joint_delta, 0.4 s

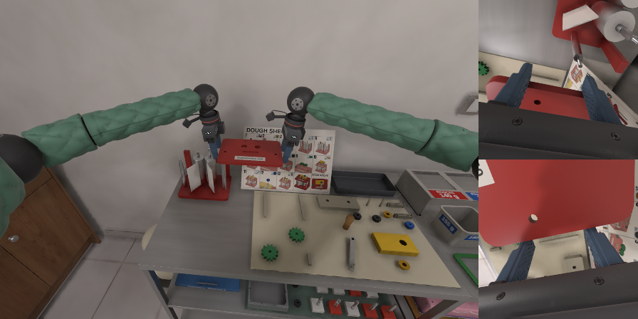R joints 78 59 -75 109 89 -89 -25, 750 -318 1127, 3 13 -99, 96 -28 -1, 65. L joints 86 21 -84 88 91 -88 -40, 823 -72 1128, -5 -13 -99, 96 -28 -1, 65. Torso joints 795. Base. Camera 154 -23 1570, 79 -16 -59, -20 -98 0

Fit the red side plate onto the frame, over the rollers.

R513406490444492517532500 L497538508464517506424499 B500500500
